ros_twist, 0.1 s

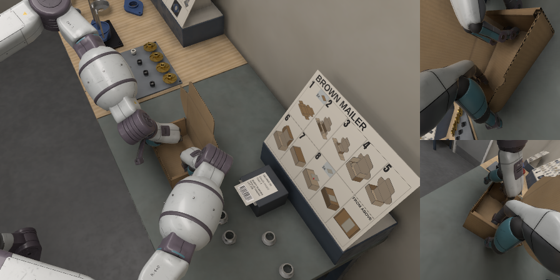R 746 -135 27, 1 -5 -100, 0 100 -5, 3, tips 22 46 152, 31 69 152, 5 69 153. L 702 51 38, -9 54 -84, -97 16 21, 68, tips 21 2 153, 22 -118 154, 8 -54 93. Base. Camera 488 -785 1201, 26 53 -81, 90 -44 0

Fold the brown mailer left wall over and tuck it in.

right_twist: {linear: {x: 0.000, y: 0.000, z: 0.000}, angular: {x: 0.00, y: 0.00, z: 0.00}}
right_gripper: {position: 0.000}
right_thumb: {thumb_x: 0.000, thumb_y: 0.000, thumb_z: 0.000}
right_index: {index_x: 0.000, index_y: 0.000, index_z: 0.000}
right_middle: {middle_x: 0.000, middle_y: 0.000, middle_z: 0.000}
left_twist: {linear: {x: 0.001, y: 0.028, z: 0.013}, angular: {x: 0.00, y: -0.07, z: 0.35}}
left_gripper: {position: 0.067}
left_thumb: {thumb_x: 0.000, thumb_y: 0.000, thumb_z: 0.000}
left_index: {index_x: 0.000, index_y: 0.000, index_z: 0.000}
left_middle: {middle_x: 0.000, middle_y: 0.000, middle_z: 0.000}
cmd_vel: {linear: {x: 0.000, y: 0.000}, angular: {z: 0.00}}
